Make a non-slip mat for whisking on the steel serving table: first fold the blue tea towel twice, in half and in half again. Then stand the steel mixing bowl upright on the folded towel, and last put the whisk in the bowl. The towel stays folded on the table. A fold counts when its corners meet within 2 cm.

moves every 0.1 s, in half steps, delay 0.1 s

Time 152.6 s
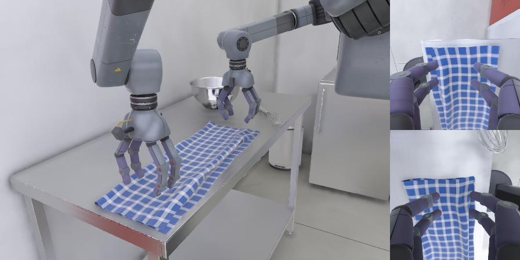C521 R536592528504600505585500447064t522458676i522541676m478542676r478458676e624503575 L469592416497600495417501556075t522550676i522456676m478454676r478545676e505460345

R422528462494500506500 L501526583509496496500t500497499i500505499m500504499r500495499e463512562
R440532468494500506500 L499532560t500489498i500520496m500518496r500479496
R466536482 L500536535504498500500t500497500i500503500m500504500r500496500
R488538493 L502538515t500499501i500495501m500497501r500504501
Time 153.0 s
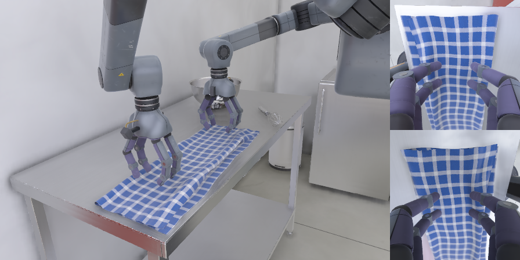C521 R518599519501600500585499447064t522458676i522541676m478542676r478458676e606508571 L469599435500600499415501553050t522538675i522469674m478468674r478531674e495463363

R500538500 L501536503m500491502
R502528501 L500528500
R502514501 Lm500498500
hold
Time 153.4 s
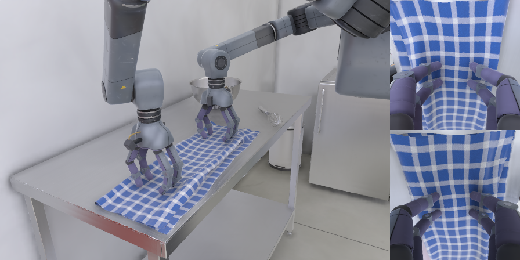C521 R517606519500600500585499447064t522458676i522541676m478542676r478458676e605510570 L470606437500600499415500553060t522540676i522461676m478461676r478539676e493465365

hold
hold
R500500500
L500502500
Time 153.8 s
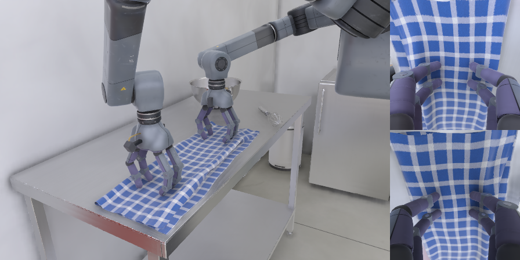C521 R517606519500600500585500447064t522458676i522541676m478542676r478458676e605510570 L469606436500600500415500553060t522540676i522460676m478461676r478539676e493465365

R500502500
R500504500 L500502500
R500504500 L500502500
R500504500 L500504500
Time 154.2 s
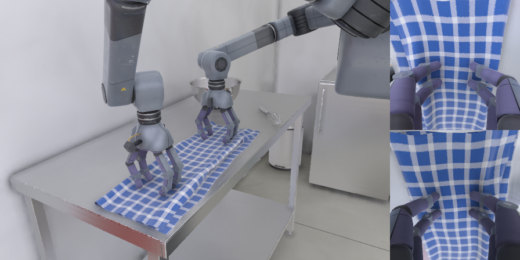C521 R517607519500600500585500447064t522458676i522542676m478542676r478458676e605510570 L469607436500600500415500553060t522540676i522460676m478461676r478539676e493465365

hold
hold
R508504495i500501501m500501501 L508504495
R525504485 L523504486
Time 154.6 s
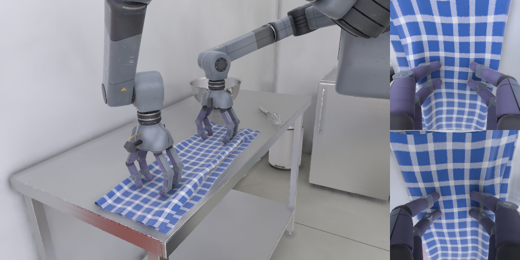C521 R517607519500600500585500447064t522458676i522542675m478542676r478458676e605510570 L470607436500600500415500553060t522540676i522460676m478461676r478540676e493465366

R540504477 L535504477m500499500
R544504473 L542504474i500500501
R545504471i500503501 L542504474
R544504473 L539504474m500498501
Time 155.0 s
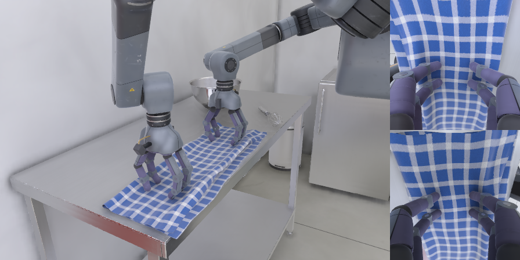C521 R526607513500600500585500447064t522458676i522541676m478542676r478458676e609510571 L478607431499600500415499553059t522540676i522462676m478461676r478540676e495463361

R546504474 L541504476
R546504474i500503501 L542504474i500497501
R543504475 L539504474
R537504478i500503500 L534504479
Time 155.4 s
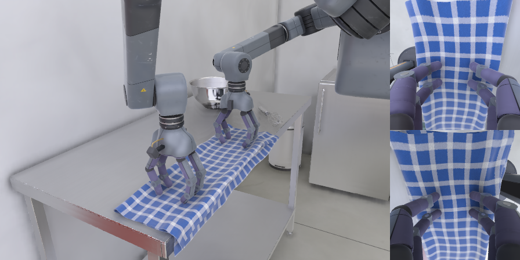C521 R536607507500600500585500447064t522458676i522541676m478542676r478458676e614510573 L486607426500600500415500553059t522540676i522462676m478461676r478540676e498460358

R526504483i500503500m500501500 L523504486i500497500
Ri500503500 L511504493
L502504497i500497500
hold
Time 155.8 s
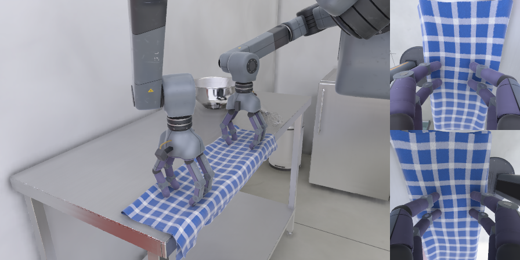C521 R539607505500600500585500447066t522458676i522543676m478542676r478458676e615511573 L489607424500600500415500553060t522540676i522461676m478461676r478540676e498459357

Lm500498500
Rm500501499
hold
hold
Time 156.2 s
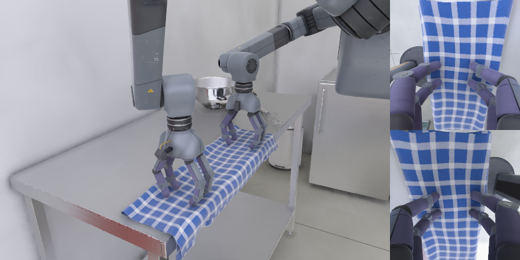C521 R539607505500600499585500447066t522458676i522543676m478542676r478458676e615511573 L489607424500600500415500553061t522540676i522460676m478460676r478540676e499460357

hold
Ri500501500m500499500
hold
Ri500501501m500499501
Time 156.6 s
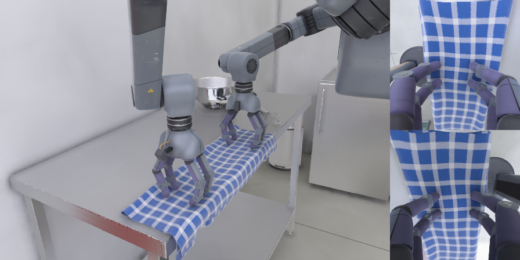C521 R539607505500600500585500447066t522458676i522543676m478543675r478458676e615511573 L489607424500600500415500553061t522540676i522460676m478460676r478540676e498459357

Ri500500501
hold
hold
Lm500499501
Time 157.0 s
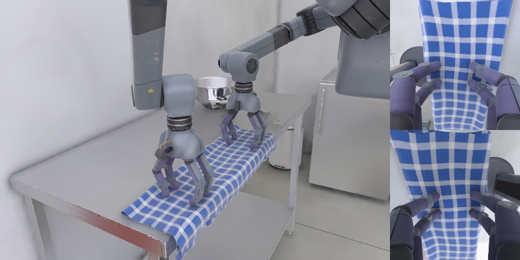C521 R539607505500600499585500447065t522458676i522543676m478542676r478458676e615511573 L489607424500600500415500553061t522540676i522460676m478460676r478540676e498459357

hold
hold
Lt500500499
Lm500499500
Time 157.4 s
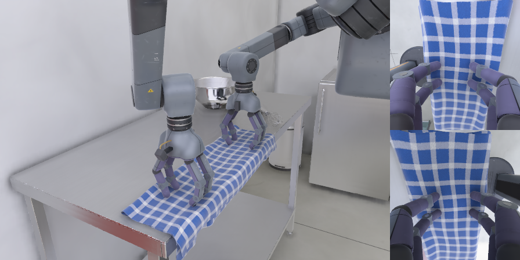C521 R539607505500600499585499447065t522458676i522542676m478542676r478458676e615511573 L489607424500600500415500553061t522540676i522460676m478460676r478540676e499459357

R498504503 L496504502
R483504513 L479504511t500500501i500499501
R466504521m500500499 L463502522t500500501
R458506526i500499500 L453504528i500501500
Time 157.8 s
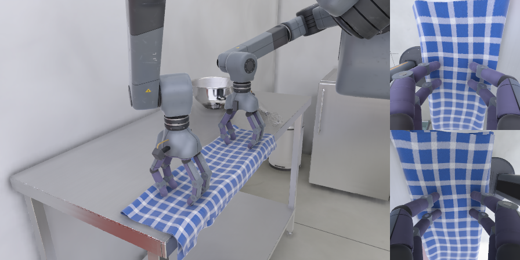C521 R536607507500600499585499447067t522458676i522544676m478542676r478458676e613511572 L486607427500600500415500553063t522540676i522458676m478459676r478540676e497461358

R455506529 L449504530i500502500m500501500
R455504529i500498500 L452504529
R455504529i500498500m500500501 L452504529i500502500
R455504529i500497500 L452504529i500503500
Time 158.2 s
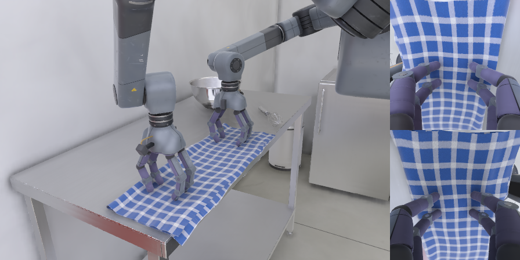C521 R527607512501600499585499447066t522458676i522544676m478542675r478458676e610511572 L476607432500600499415501553062t522539676i522459676m478459676r478539676e495463362

R456504530 L451504531m500502500
R456504530 L452504529
R457504528 L453504528
R465504523 L460504523
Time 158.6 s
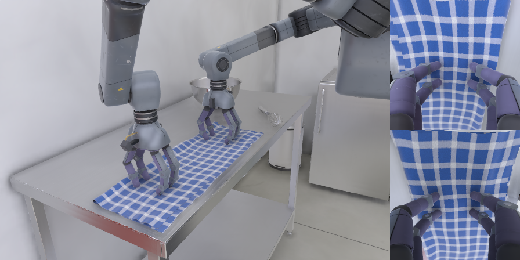C521 R518607518501600499585499447065t522458676i522542676m478542676r478458676e606512570 L466607439500600499415501553060t522539676i522460676m478460676r478539676e492466367

R474504517 L471504517
R485504510 L485504510
hold
L498504499
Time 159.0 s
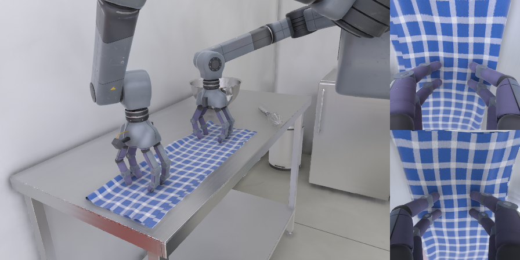C521 R513607521500600499585499447065t522458676i522542676m478542676r478458676e603512569 L461607442500600500415500553060t522539676i522461676m478460676r478539676e490468371

Li500501499
R502500501 L498498499
R502478501m500500499 L498476499t500501499
R503456502502502501500t500505500i500494500m500495500r500505500 L500454500500502500500t500495500i500505500m500505500r500495500
R511452505502512501500t500512500i500488500m500488500r500512500 L502448501500506500500t500493500i500504501m500505500
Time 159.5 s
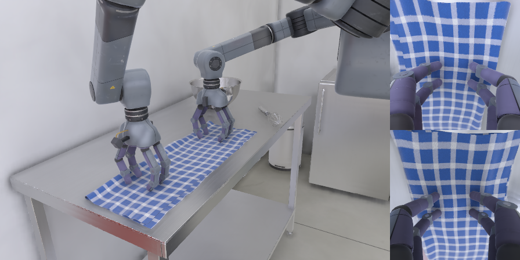C521 R513605521500600499585499447064t522458676i522541676m478542676r478458676e604512569 L461605442500600500415500553059t522540676i522462675m478461676r478540676e491467370

R517458506501524498500t500508500i500494500m500493500r500507500 L504454498500510500500t500494500i500504501m500505500r500495500
R521462508499530497500t500512497i500481495m500482496r500519496 L503456499500512500500t500495500i500504500m500505500r500495500
R523464509499534497500t500503500i500497500m500496500r500503500 L500456500500514500500t500496500i500505500m500505500r500495500
R526466511501534498500t500508498i500488497m500489497r500511497 L499456502500514500500t500494499i500509498m500509498r500491498
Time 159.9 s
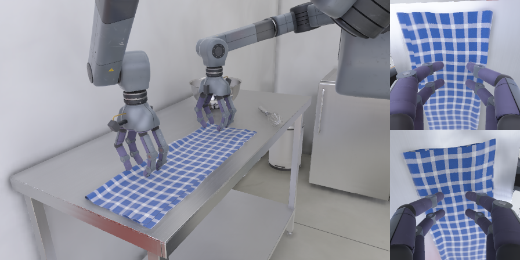C521 R516595523500600500575500434041t522469675i522530675m478531675r478469675e608508571 L461594442500600500419500558047t522533676i522466676m478467676r478534676e494462365

R532468513501534498500t500516496i500479493m500478493r500521493 L499456502500514500500t500483495i500525492m500524492r500476492
R537476513501536498500t500498501i500504501m500504501r500497501 L501458503500514500500t500495499i500507499m500507499r500493499
R535484512501536498500 L501462503500514500500t500505501i500493502m500493502r500507502
R529490513499534497500i500516505 L500472504499514502500t500510503
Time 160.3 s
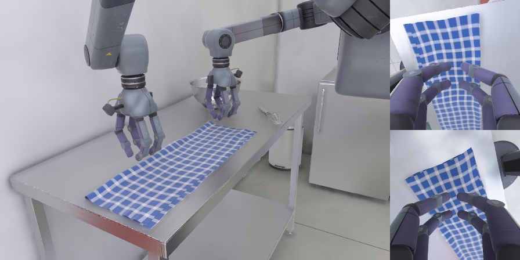C521 R524588526501600501552500414022t522477674i522518673m478519673r478481673e617505574 L461583442499600501427499568020t522521674i522482673m478482673r478519673e497459360

R526494511499534497500 L498480503497514501500r500508502
R524496510499534497500m500502501e523494505 L499482502498514499500m500497501
R524496510501534498500e525490506 L499482502500514500500
R527496509501536498500 L501482503500512500500
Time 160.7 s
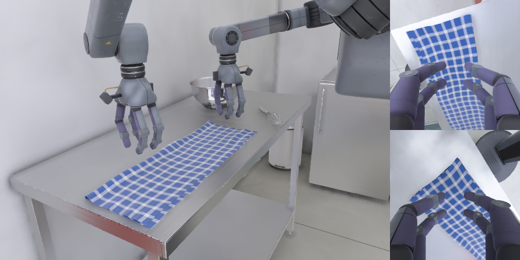C521 R530587528503600500527499404039t522471676i522529676m478530676r478471675e623504575 L461578443499600500434499576039t522529676i522471675m478471676r478529676e498458359

R530498509499536497500 L501482503500512500500
R530500511498534499500 L500482504500514500500
R530502511500534500500 L500482504500514500500
R531502514501534498500 L500482504500514500500
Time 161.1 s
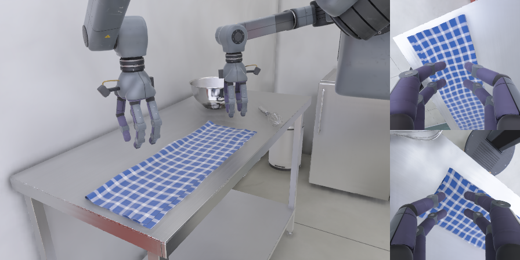C521 R537586530503600499500499400039t522471676i522529676m478530676r478471675e630504576 L460574444499600500443499582039t522529676i522471675m478470676r478529676e499457358

R532502513499534497500 L500482504499514502500
R530502511499536497500 L498482503499514502500
R532502513501536498500 L499482502500514500500
R532500513501534498500 L501482503500514500500
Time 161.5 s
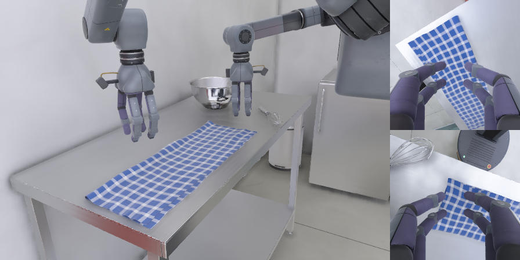C521 R543587533504600498476499403039t522471676i522529676m478530676r478471675e636504576 L460571444498600500451499587039t522529676i522471675m478470676r478529676e500456358

R530500511501532498500 L500482504500514500500
R525500508501528498500 L500484504500512500500
R521502508499522497500 L499488502500508500500
R513502506498514499500 L500494500500504500500
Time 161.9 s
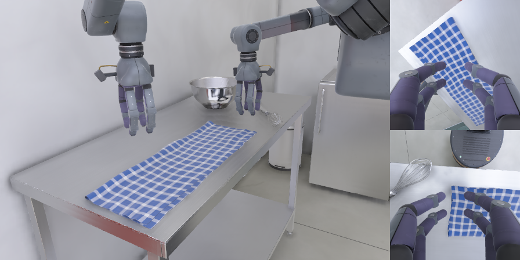C521 R549587535504600498453500412039t522471676i522529676m478530676r478471675e644503575 L460567445498600500460499592039t522529676i522471675m478470676r478529676e500456357

R506500501500506500500 L500498500500502500500
hold
R500500500
hold
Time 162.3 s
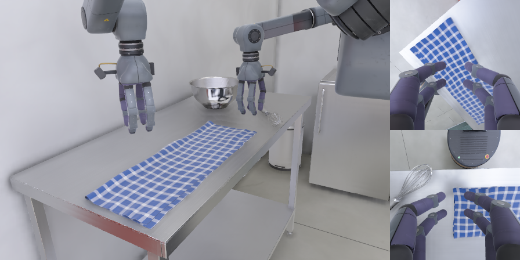C521 R551587536504600497447500415039t522471676i522529676m478530676r478471675e646503575 L460566445498600500462499593039t522529676i522471675m478470676r478529676e501456357

hold
L500500500
hold
L498498499
L496494495502498501500
L494492491502496501500
L494490491502496501500
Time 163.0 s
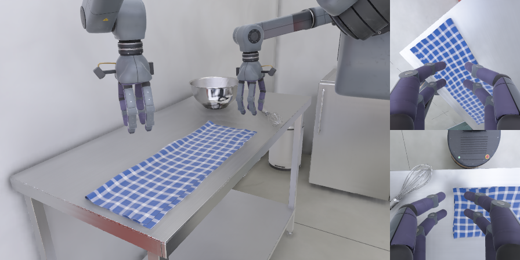C521 R551587536504600497447500415039t522471676i522529676m478530676r478471675e646503575 L460565445498600501462499592039t522529676i522471675m478470676r478529676e501456356

L492486490503496499500
L491486488504494500500
L488484486503492502500
L487482483504492500500
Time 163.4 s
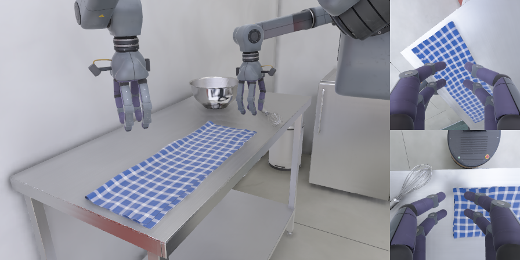C521 R551587536504600497447500415039t522471676i522529676m478530676r478471675e646503575 L457562442497600503457496590039t522529676i522471675m478470676r478529676e503456351

L488480481504492500500
L488478481506490501500
L488478481507490500500
L486478480507490500500
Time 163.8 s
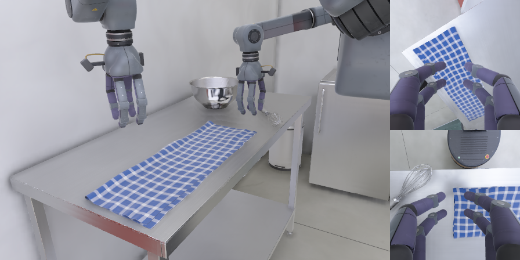C521 R551587536504600497447500415039t522471676i522529676m478530676r478471675e646503575 L455558439496600507452492587039t522529676i522471675m478470676r478529676e505458346

L487476478507490500500e518506471
L489474479507488500500e519506469
L489474479510488499500e517514468
L491476480511488497500e518518466
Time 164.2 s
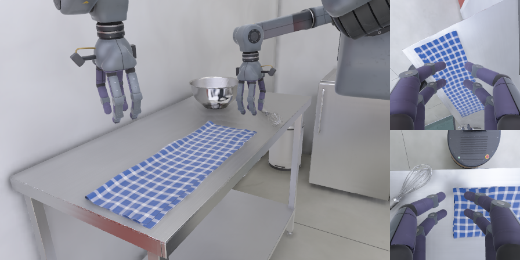C521 R551587536504600497447500415039t522471676i522529676m478530676r478471675e646503575 L452552434495599514444486582039t522529676i522471675m478470676r478529676e510461337

L493476481511488497500e520518468
L494476482513488498500
L495474485513490498500
L497476489514490497500
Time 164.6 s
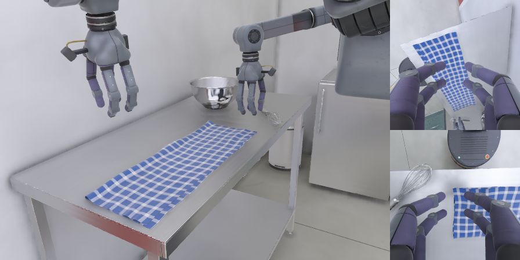C521 R551587536504600497447500415039t522471676i522529676m478530676r478471675e646503575 L450547430495597523436479574039t522529676i522471675m478470676r478529676e514467329

L498476492515490495500e518528471
L500478496515490495500e516532474
L503478499516492496500e512542477
L505478503518494494500e512546477
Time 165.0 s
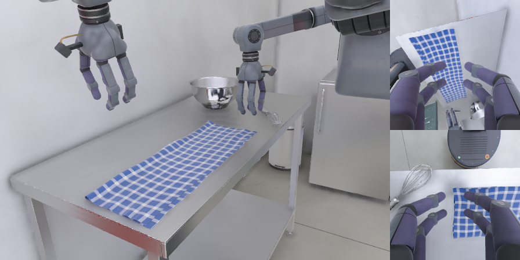C521 R551587536504600497447500415039t522471676i522529676m478530676r478471675e646503575 L450542429496594533431474568039t522529676i522471675m478470676r478529676e517473324

L506476509518494494500e509546482
L509478512519496493500e507548485
L510478518520498494500e505552489
L512478523520498494500
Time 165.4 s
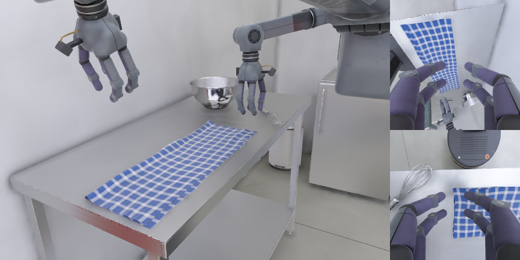C521 R551587536504600497447500415039t522471676i522529676m478530676r478471675e646503575 L452536432500588547427468560039t522529676i522471675m478470676r478529676e519487319

L514478527519500493500
L515482530519502493500e493550503
L515484533516504493500e491560506
L515490537516506493500e487562513
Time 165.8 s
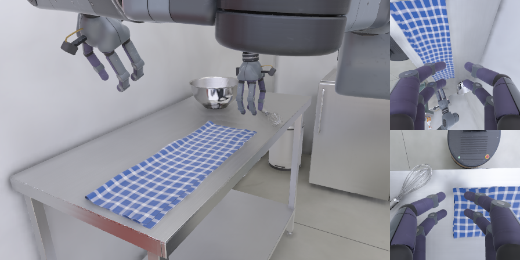C521 R551587536504600497447500415039t522471676i522529676m478530676r478471675e646503575 L454532438503581558425464555039t522529676i522471675m478470676r478529676e519496319

L513494541516508493500e483560520
L512504542513510494500e479558527
L511508547509512496500e475554534
L516514552508512495500e471550541
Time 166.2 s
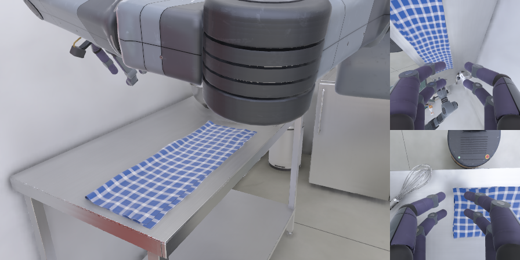C521 R551587536504600497447500415039t522471676i522529676m478530676r478471675e646503575 L458531448512573567427461556039t522529676i522471675m478470676r478529676e513512326

L517518557505514496500e470548545
L519522561504516498500e467540550
L523522566502520501500e468536553
L527522570501520503500e466532559
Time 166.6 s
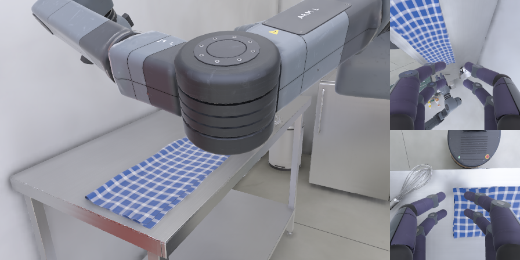C521 R551587536504600497447500415039t522471676i522529676m478530676r478471675e646503575 L462534459521571567432461562039t522529676i522471675m478470676r478529676e508520334

L531520573499520502500e467526562
L535518573498522503500e466518564
L540514573497524505500e467512566
L541512574495522509500e467504569
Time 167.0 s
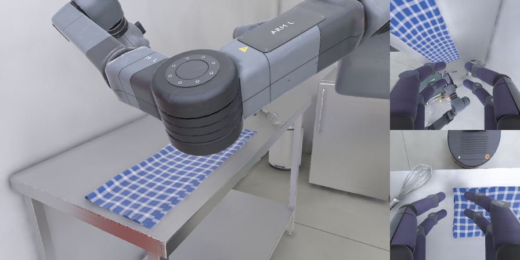C521 R551587536504600497447500415039t522471676i522529676m478530676r478471675e646503575 L469539475531572562444461573039t522529676i522471675m478470676r478529676e500526348

L544510574495522509500e469498570
L545508569494524510500e469490570
L547506566493524512500e472488569
L546504563492522514500e475484572
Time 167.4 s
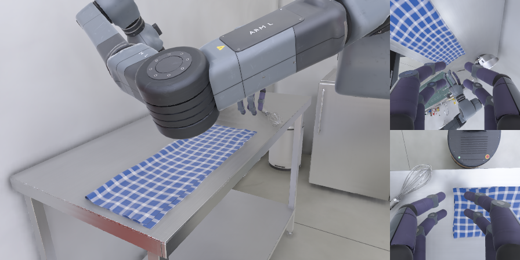C521 R551587536504600497447500415039t522471676i522529676m478530676r478471675e646503575 L480542493537577551464461585039t522529676i522471675m478470676r478529676e492525368

L546504559492522514500e478478566
L545504553491522515500e481474566
L543504549490522517500e484472565
L540502545490520517500e487468564
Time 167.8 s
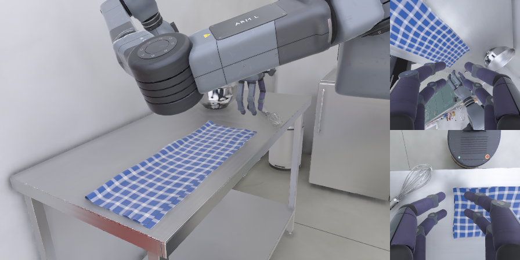C521 R551587536504600497447500415039t522471676i522529676m478530676r478471675e646503575 L489543504537584540481464592039t522529676i522471675m478470676r478529676e489521379

L536504541490518517500e490468559
L534504537490518517500e492466556
L530502532490518517500e495466551
L527502528489516519500e498464550
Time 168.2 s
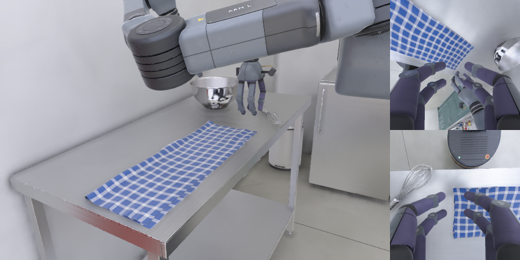C521 R551587536504600497447500415039t522471676i522529676m478530676r478471675e646503575 L497544513530591527500471596039t522529676i522471675m478470676r478529676e486514393

L525502524490514520500e499464544
L521502522491514518500e501468540
L516502519490512517500e503466542
L513502517491510515500e503466537
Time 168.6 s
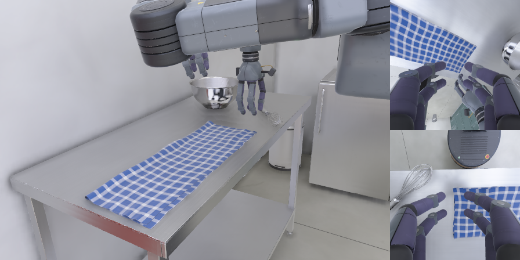C521 R551587536504600497447500415039t522471676i522529676m478530676r478471675e646503575 L503545519518597516516481597039t522529676i522471675m478470676r478529676e486504406

L512500514492510516500e505470531
L510500511492510516500e506476529
L508500510492508514500e506474525
L506502509493506512500e506478525
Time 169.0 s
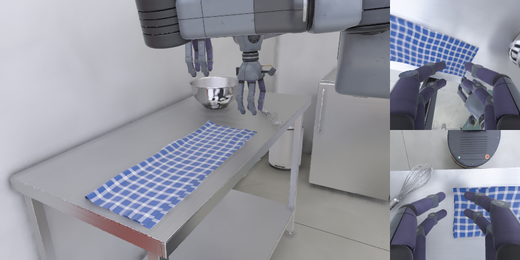C521 R551587536504600497447500415039t522471676i522529676m478530676r478471675e646503575 L505545521508599509525489596039t522529676i522471675m478470676r478529676e487500412

L504498509495506511500e504478521
L501500505495506509500e505482515
L501496505495504509500
L502500504498502508500
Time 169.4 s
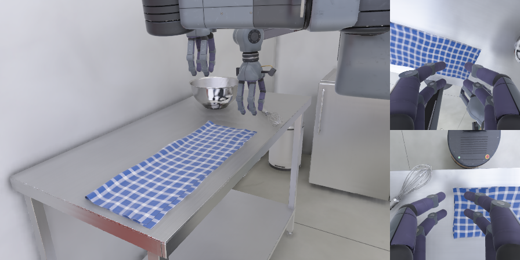C521 R551587536504600497447500415039t522471676i522529676m478530676r478471675e646503575 L505545523500600503530497595039t522529676i522471675m478470676r478529676e489494417

L503498502499502506500
L502500501498502503500
hold
L498500499
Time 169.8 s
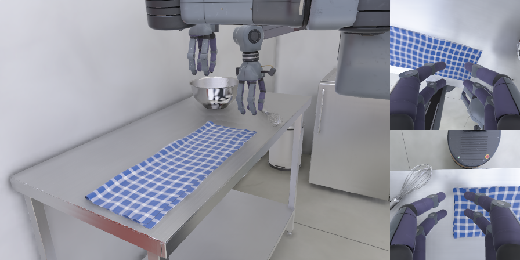C521 R551587536504600497447500415039t522471676i522529676m478530676r478471675e646503575 L506545524496600502532499595039t522529676i522471675m478470676r478529676e489493419

hold
hold
L501502503
L503520518500504500500
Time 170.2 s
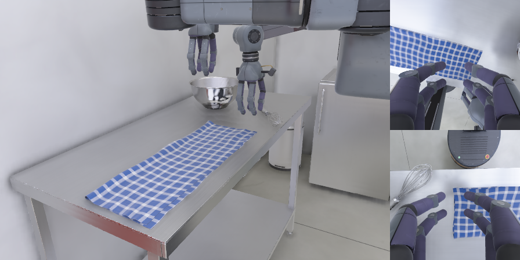C521 R551587536504600497447500415039t522471676i522529676m478530676r478471675e646503575 L506545524496600502532499595039t522529676i522471675m478470676r478529676e489493419

L508540537500508500500
L513560555500510500500
L516574566500512500500
L516578570502512501500
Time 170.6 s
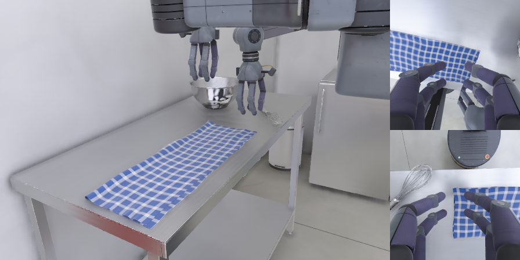C521 R551587536504600497447500415039t522471676i522529676m478530676r478471675e646503575 L507554531496600502536500593039t522529676i522471675m478470676r478529676e492496426

L516578570502512501500
L516578570502514501500
L516578570503514502500
L515572568503512502500
